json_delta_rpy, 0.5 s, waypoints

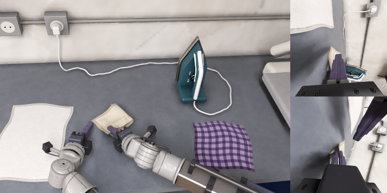R 756 -142 862, 84 -26 -48, 48 -7 88, 2. L 803 -89 900, 43 -84 -32, 19 -26 95, 0. Camera 313 310 1706, 39 -57 -73, -79 -61 6

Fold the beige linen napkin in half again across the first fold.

{"right": {"position": {"x": -1.6, "y": -1.2, "z": 8.0}, "rotation": {"roll": -1.0, "pitch": -2.0, "yaw": 0.0}, "grip": 0.00}, "left": {"position": {"x": 0.8, "y": -0.5, "z": 0.4}, "rotation": {"roll": 0.4, "pitch": 0.2, "yaw": -0.3}}}
